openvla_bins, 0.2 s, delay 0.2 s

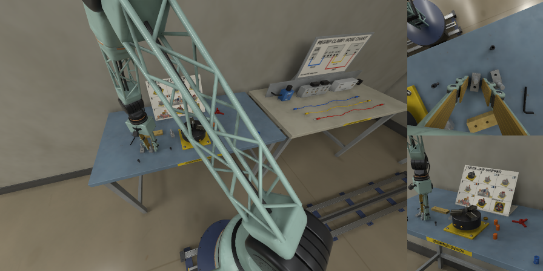R -340 74 893, 0 67 74, -97 -18 16, 44. Camera 745, 0 -67 -74

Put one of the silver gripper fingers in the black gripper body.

128 128 128 128 128 128 0
